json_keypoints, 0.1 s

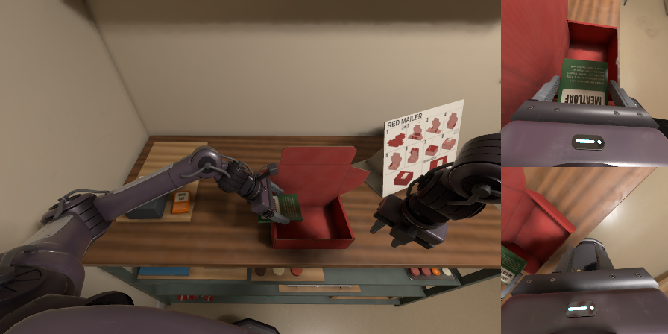R 430 -241 1051, 10 0 -99, -42 -91 -4, 41. L 483 20 992, 22 -67 -71, -95 -32 0, 94. Base. Head 16 47. Camera 134 21 1532, 65 19 -73, 27 -96 0
{"right": {"points": [417.8, -241.3, 1170.6, 443.1, -213.7, 1052.6, 417.6, -268.8, 1049.9]}, "left": {"points": [456.4, 100.3, 1077.1, 429.1, 1.7, 992.3, 537.3, 38.3, 991.9]}, "base": [0.0, 0.0, 0.000], "head": [0.278, 0.820]}

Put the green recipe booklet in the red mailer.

{"right": {"points": [417.0, -241.6, 1170.9, 442.4, -214.0, 1052.9, 416.9, -269.0, 1050.2]}, "left": {"points": [472.6, 45.7, 1074.4, 448.3, -50.4, 989.1, 547.6, -19.7, 989.5]}, "base": [0.0, -0.2, 0.000], "head": [0.276, 0.821]}
